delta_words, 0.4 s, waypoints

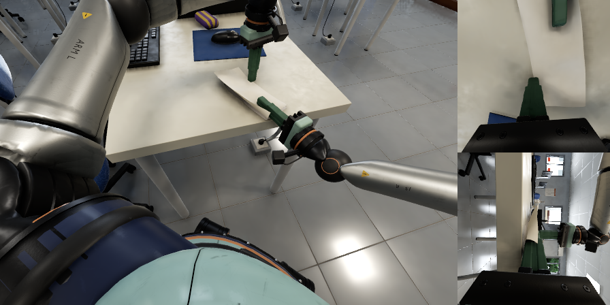R 88 326 379, -55 -1 84, 6 -100 3, 0. L 70 328 495, -1 100 2, -84 0 -54, 0. Camera 1082, 0 83 56, 100 0 0

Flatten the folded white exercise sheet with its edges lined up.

R down 2 tipaway 0 L left 1 up 8 away 1 tipaway 0 open 1
